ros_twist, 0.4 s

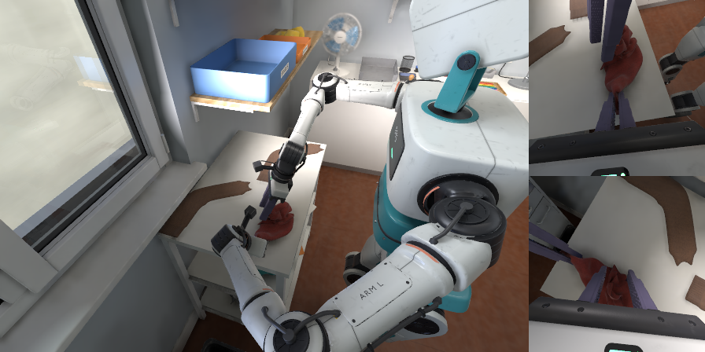R 474 19 855, 32 12 -94, 35 -94 0, 47. L 460 130 819, -2 -57 -82, -100 3 1, 8. Base. Camera 254 578 1545, 27 -70 -66, -94 -34 -2

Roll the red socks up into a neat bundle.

right_twist: {linear: {x: -0.001, y: 0.001, z: -0.070}, angular: {x: 0.00, y: 0.00, z: -0.02}}
right_gripper: {position: 0.050}
left_twist: {linear: {x: 0.000, y: 0.000, z: 0.000}, angular: {x: 0.00, y: 0.00, z: 0.00}}
left_gripper: {position: 0.007}
cmd_vel: {linear: {x: 0.000, y: 0.000}, angular: {z: 0.000}}
